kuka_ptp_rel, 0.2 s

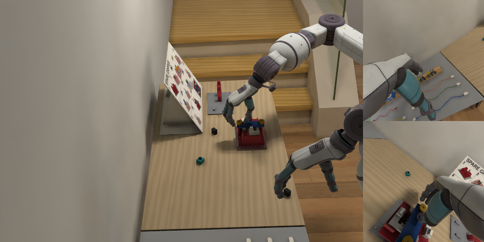R joints 141 68 -105 117 68 -60 48, 738 -304 95, 0 0 -100, 99 14 0, 36, tips 21 30 153, 34 86 154, 9 86 154. L joints 97 64 -11 117 74 -113 32, 614 432 350, 0 0 -100, -100 0 0, 119, tips 21 14 152, 30 -130 154, 6 -130 154. Torso joints 287. Base. Camera 872 1468 1257, 5 -84 -54, -100 -2 -7

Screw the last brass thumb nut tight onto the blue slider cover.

R: PTP_REL {A1 -0.03, A2 0.01, A3 0.00, A4 0.03, A5 -0.05, A6 0.01, A7 0.04}
R: GRIP(28.2)
R: SET_thumb({thumb_x 0.0, thumb_y 2.0, thumb_z 0.0})
R: SET_index({index_x 0.0, index_y -2.0, index_z 0.0})
R: SET_middle({middle_x 0.0, middle_y -2.0, middle_z 0.0})
